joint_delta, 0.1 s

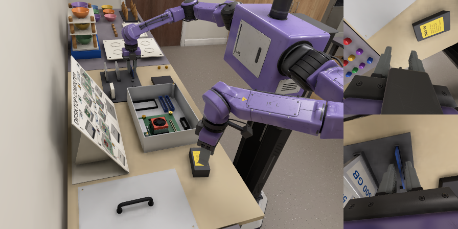R joints 58 74 105 83 -71 -87 -55, 485 -491 39, 0 0 -100, -100 0 0, 22. L joints 130 75 43 127 -59 -93 30, 400 300 171, 0 -1 -100, -71 -70 0, 40. Torso joints 787. Base. Camera 702 753 740, -28 -73 -62, -95 30 8

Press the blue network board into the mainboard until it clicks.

R500501500503496502502500 B500500500
